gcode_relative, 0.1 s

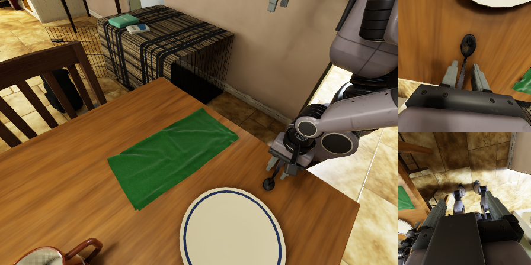R 403 18 1058, 0 0 -100, 0 -100 0, 94. L 49 493 787, 1 1 -100, 100 8 1, 34. Camera 39 888 1278, 42 -51 -75, -73 -68 6

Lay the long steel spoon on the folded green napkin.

T2 G91 G1 X-0.1 Y-0.1 Z-0.5
